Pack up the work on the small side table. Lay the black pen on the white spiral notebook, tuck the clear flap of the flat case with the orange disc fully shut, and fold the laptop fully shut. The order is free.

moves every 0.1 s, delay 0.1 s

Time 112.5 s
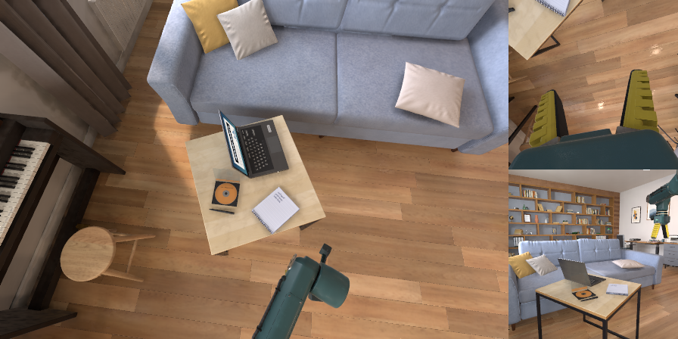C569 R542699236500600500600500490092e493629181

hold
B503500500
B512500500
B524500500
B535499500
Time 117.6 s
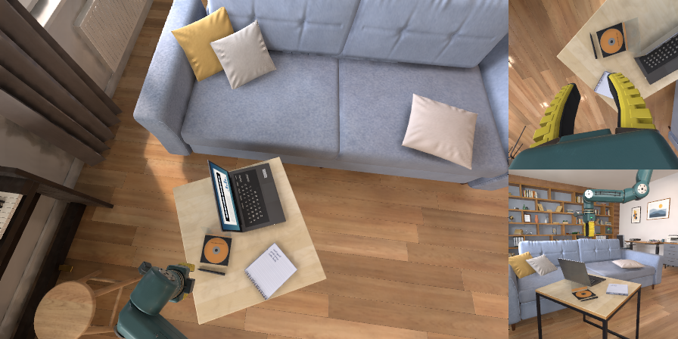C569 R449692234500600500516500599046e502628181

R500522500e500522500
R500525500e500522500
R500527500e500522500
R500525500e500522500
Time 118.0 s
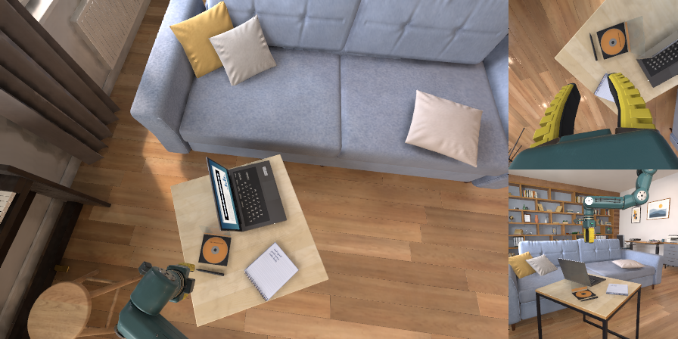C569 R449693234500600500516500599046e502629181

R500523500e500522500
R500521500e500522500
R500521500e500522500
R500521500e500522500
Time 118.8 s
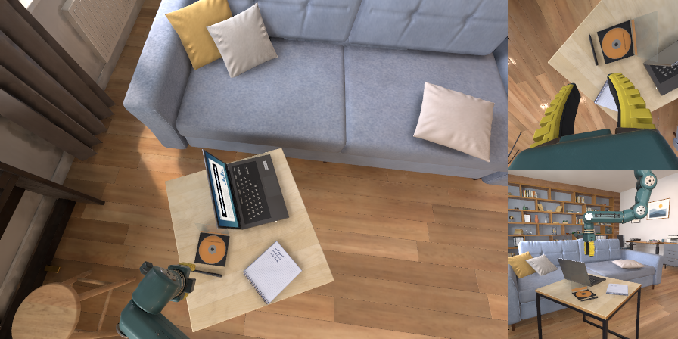C569 R449694234500600500516500599046e502629181

R500523500e500522500
R500522500e500522500
R500521500e500522500
R500522500e501522500
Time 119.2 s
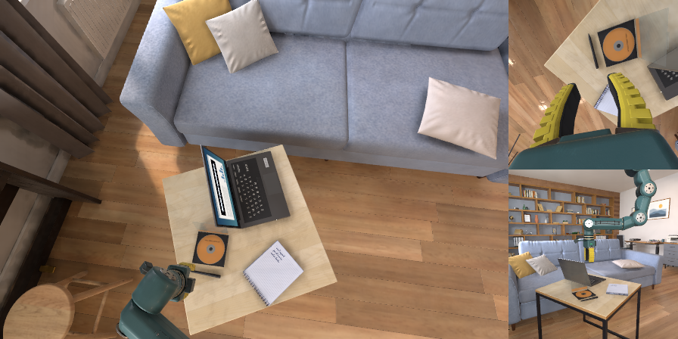C569 R449694234500600500516500599046e502629181

R500522500e500522500
R500522500e500522500
R500522500e500522500
R500522500e500522500
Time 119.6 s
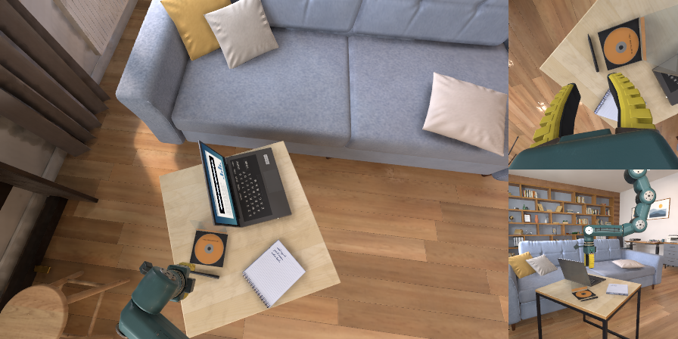C569 R449694234500600500516500599046e502629181

R500521500e500522500
R500522500e501522500
R500522500e500522500
R500522500e500522500
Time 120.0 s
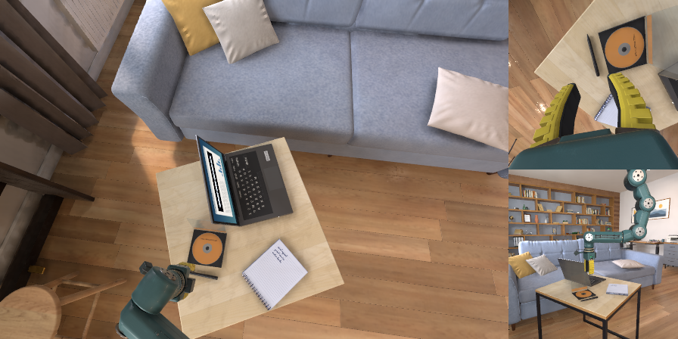C569 R449694234500600500516500599046e501629181

R500521500e501521500
R500521500e501521500
R500520500e501521500
R500521500e500521500
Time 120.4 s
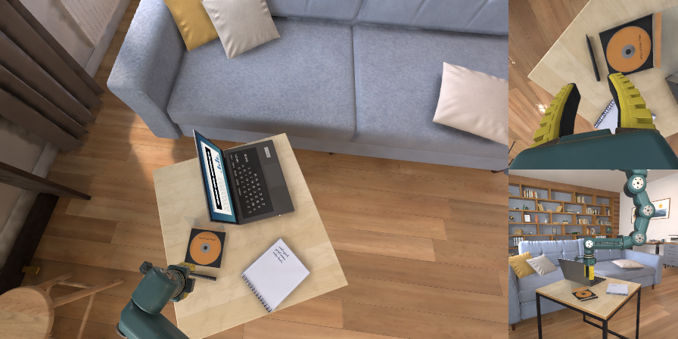C569 R449694234500600500516500599046e502628181

R500520500e500521500
R500518500e501521500
R500514500e501519499
R500510500e501513500
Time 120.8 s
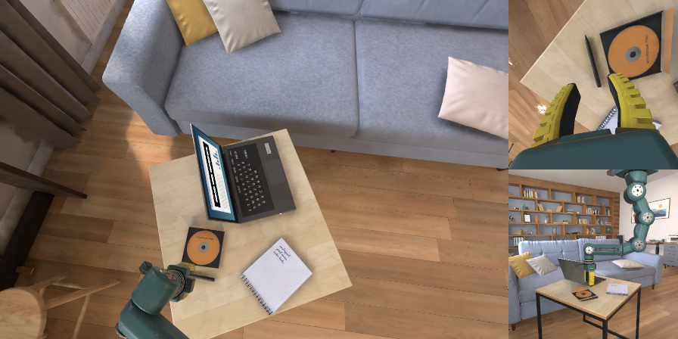C569 R449693234500600500516500599046e502629181

R500506500e500507500
R500503500
hold
hold
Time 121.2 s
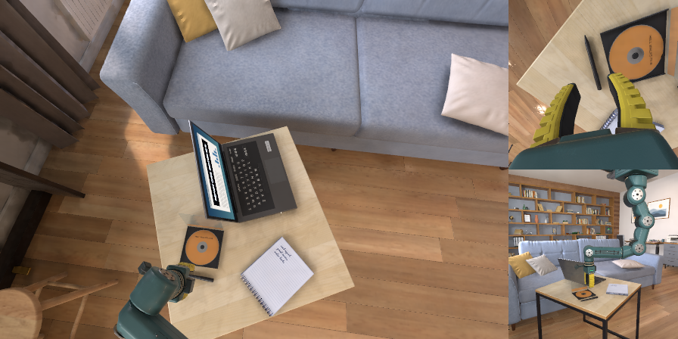C569 R449692234500600500516500599046e502628181

hold
R499507500500500500475
R499515500
R499525500
R499533499
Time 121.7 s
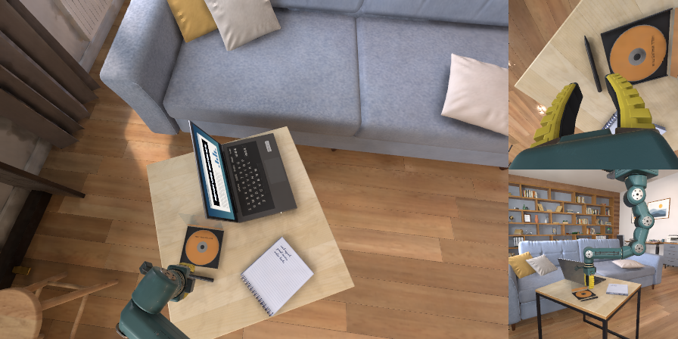C569 R449699234500600500516500599023e501628182

R499535499
R499532499
R499524500
R499516501
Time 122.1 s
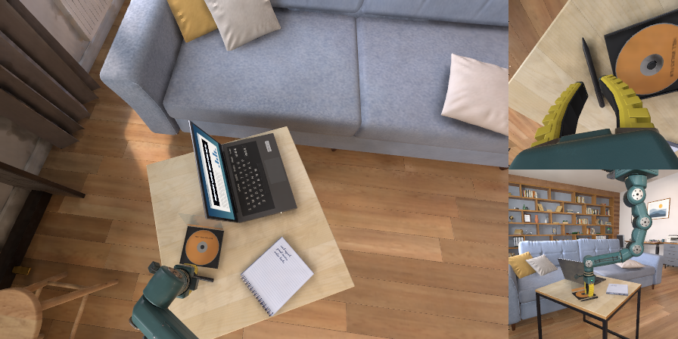C569 R448712234500600499516501599023e498630184

R500513501
R501511500
R501506499501501500500
hold
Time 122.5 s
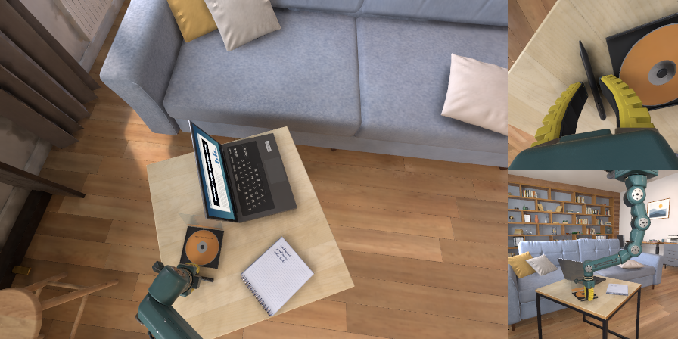C569 R449717234500600500517500599023e497630185

hold
R500500500500499500477
hold
hold
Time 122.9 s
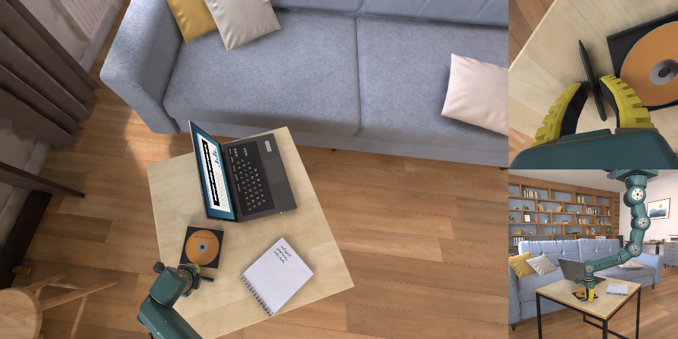C569 R449717234500600500516500599016e497630185

hold
hold
hold
R501496500
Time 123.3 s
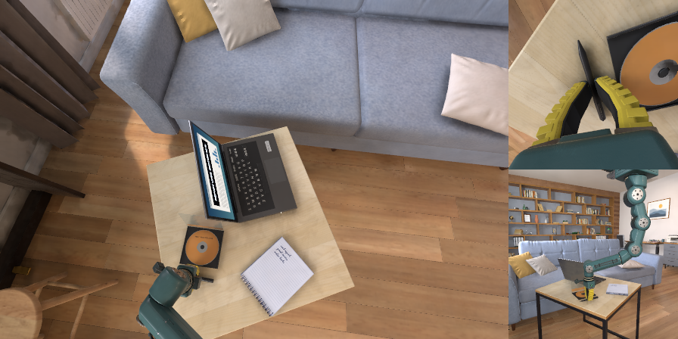C569 R449716234500600500516500599008e497630184

R502490500
R503481501
R504476501
R504479501
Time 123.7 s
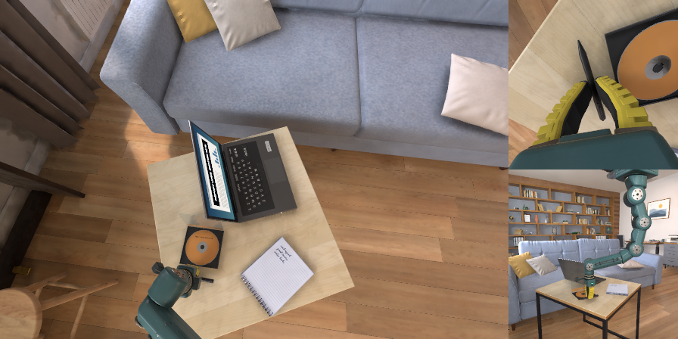C569 R450709234500600501516499599007e500629183

R503486501
hold
R500498500
hold
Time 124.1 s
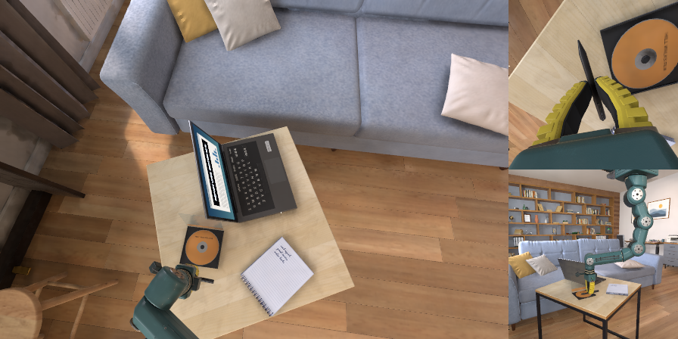C569 R451705235500600500516500599007e501629182

R500500500
R501500500
R509500500
R519499500
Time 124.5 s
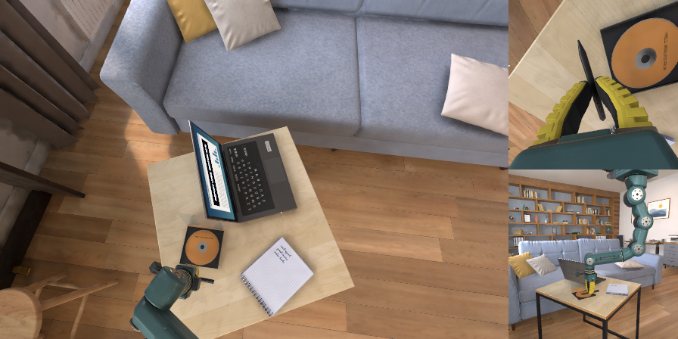C569 R452705235500600500516500599007e502629181

R536500500
R550500501
R555499501
R554498502
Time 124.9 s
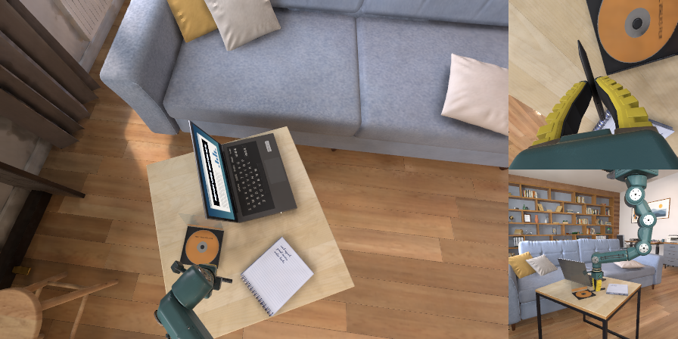C569 R472704235499600500516500599007e507627172

R554499505
R556500508
R554499507
R552498504
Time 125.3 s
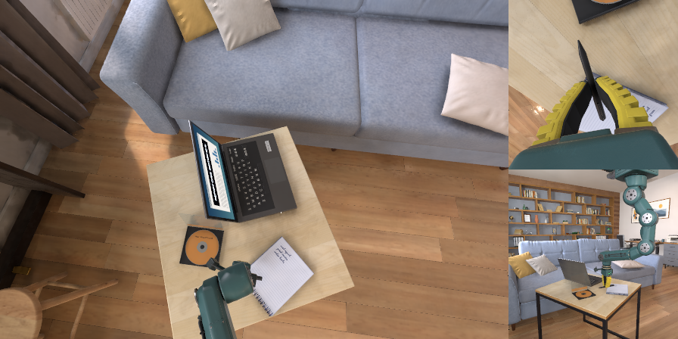C569 R496704238499600500516500599007e501626166

R552500503
R550505503
R537513503
R521520501
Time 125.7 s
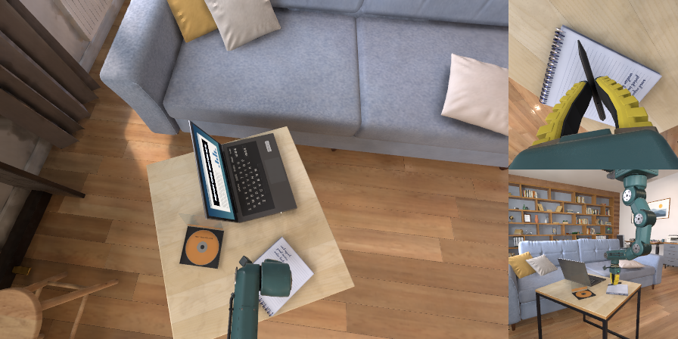C569 R516707239499600500517500599007e494628170

R509520500
R502515501
R500508501
hold
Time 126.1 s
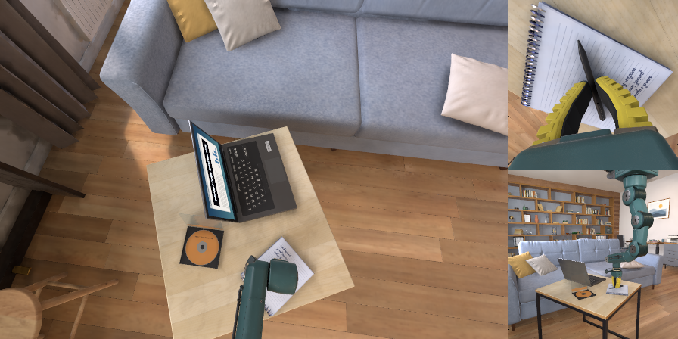C569 R518713239500600500516500599008e494629173

hold
R500500501500500500524
hold
hold
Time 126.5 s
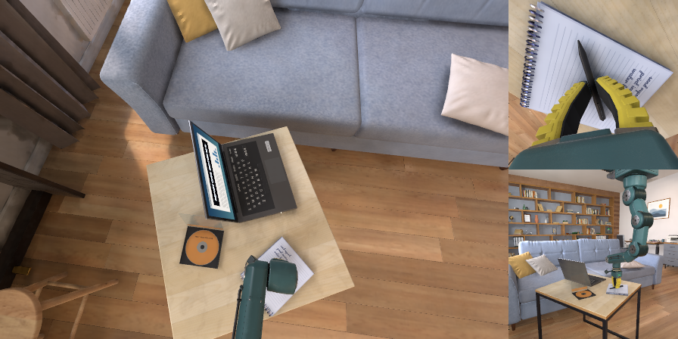C569 R518713239500600500516500599020e494629173

hold
hold
hold
R500492500
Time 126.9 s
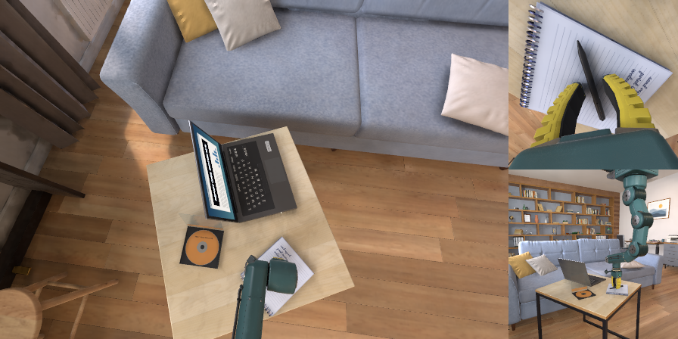C569 R518713239500600500516500599031e494629173

R499481500500501500500
R495468504500503500500
R489458508500506501500
R480455515500511501500
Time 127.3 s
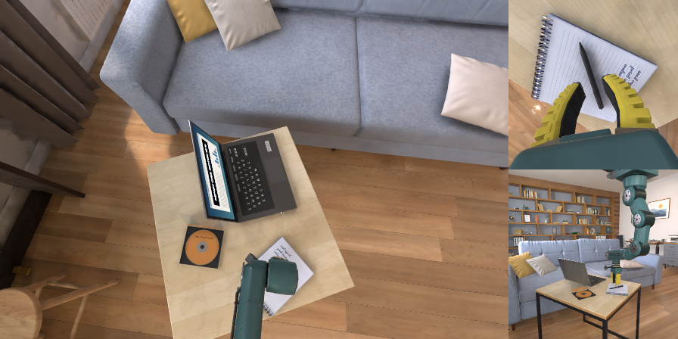C569 R515700241500600501521499598031e494627170

R472457520499515500469
R469459522499517500500
R468461522499517501500
R468460522499517501500
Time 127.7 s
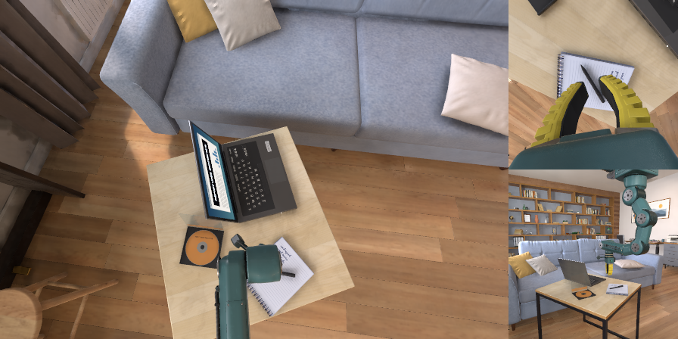C569 R503681250501600501544499590009e497626175

R468458524500518501500
R468460523500518501500
R468463521499518501500
R467469523499519501500
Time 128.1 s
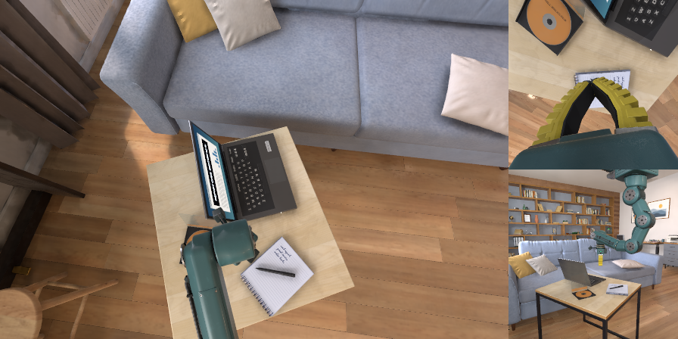C569 R487662261500600501569499572000e495625187

R465474526500519501500
R463479528500517501500
R460483530499516501500
R457490532500517501500
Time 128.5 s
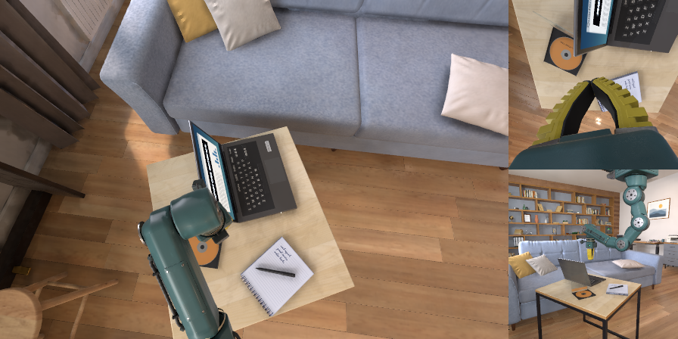C569 R470654274500600500586500551000e488621203

R454496532500517500500
R455500530500516500500
R459500528501515501500
R470502521501511501500
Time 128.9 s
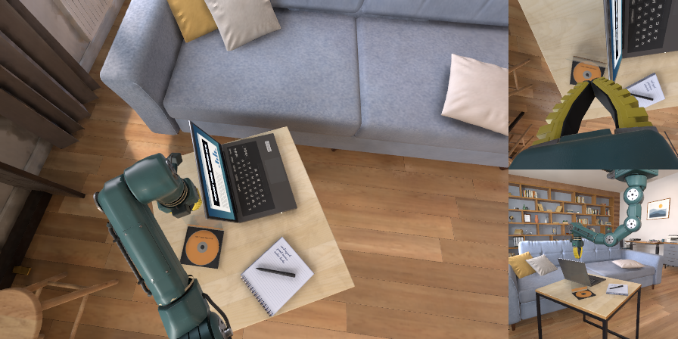C569 R451653286501600500596499530000e477615217

R480503514501507501500
R490502507
hold
hold
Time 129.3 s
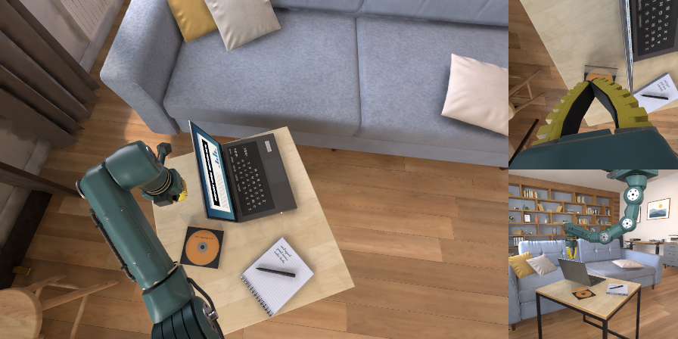C569 R447654289500600500597500526000e473612220

R501501500500500500500
hold
R501505500
R501514499
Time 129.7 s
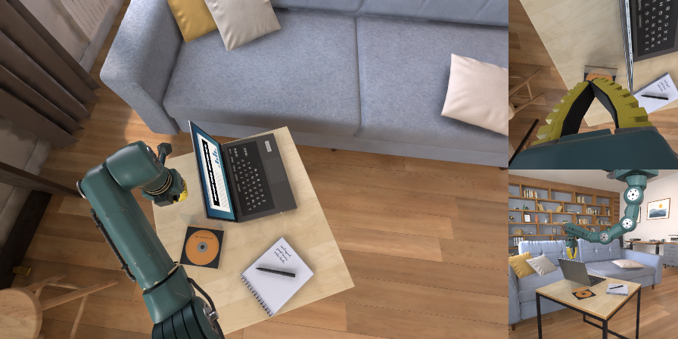C569 R448656289500600500597500525000e473613220

R503524499
R506533501
R515529504501500500500
R527513507502500500500
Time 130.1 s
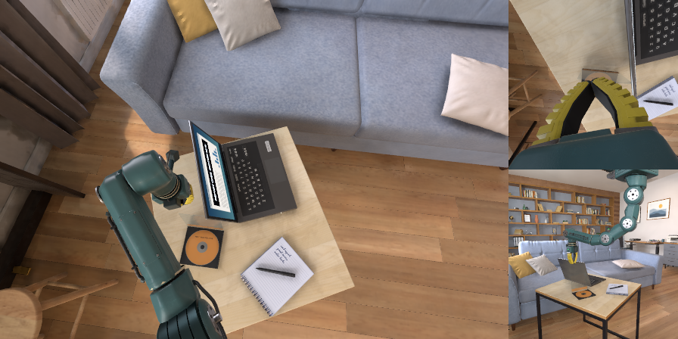C569 R452667290500600501597499526000e476615219

R535500510503500500500
R537496510503500500500
R543498512503500499500
R550501514504500499500
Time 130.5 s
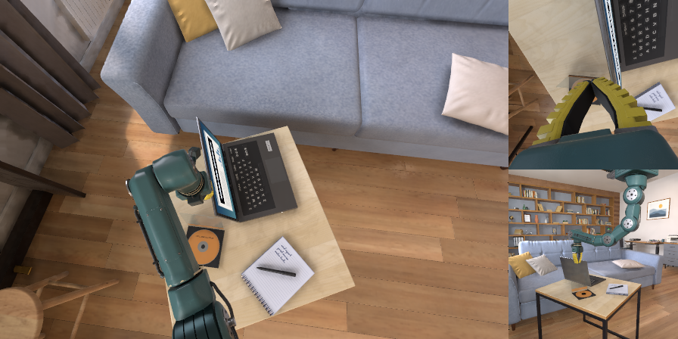C569 R469665295501600506597497525000e481617218

R552503513505500499500
R551504512506500499500
R551506511506500499500
R552509511506500499500
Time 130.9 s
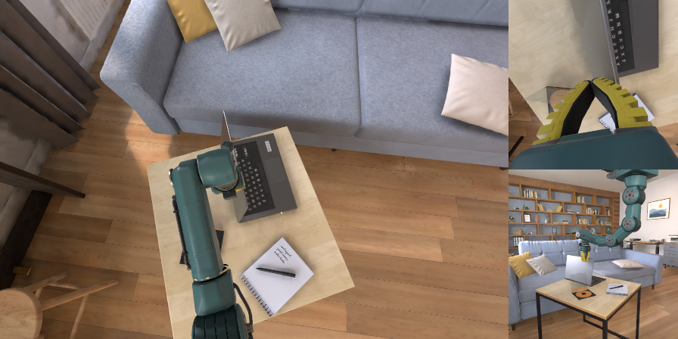C569 R491667300502599514597495525000e489618218

R551514510507500499500
R549520509507500499500
R545527509507501498500
R541531510507501498500
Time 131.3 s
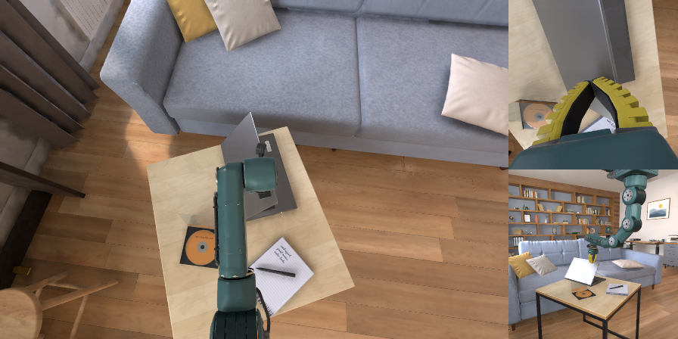C569 R510675304503597523597492524000e495620217

R536535509507500498500
R532540508507500498500
R526544506507500498500
R520543503506500499500
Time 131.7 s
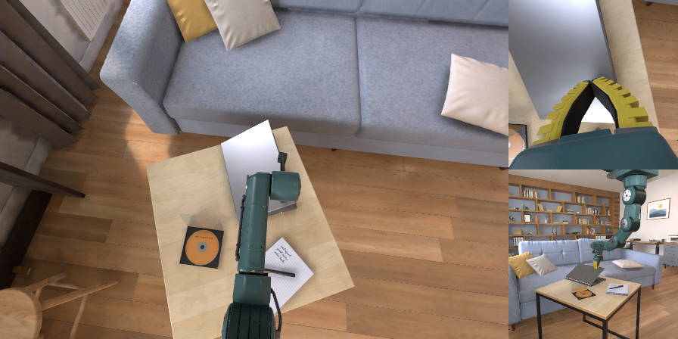C569 R524693308505595532596488523000e499621220

R514537501505500499500
R508529500504500499500
R503522501
R500517501
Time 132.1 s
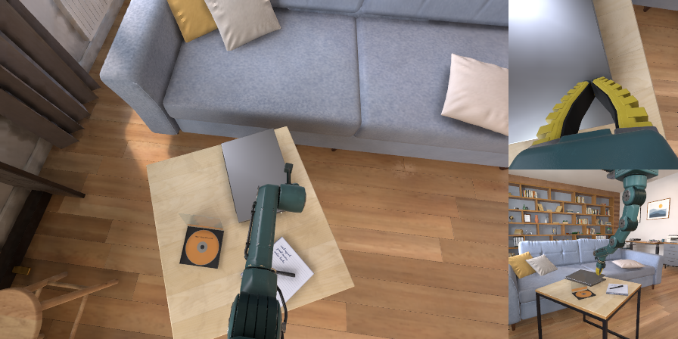C569 R529706308505593537596486523000e501621224

R499513501
R499511500
R499508500
R499504500
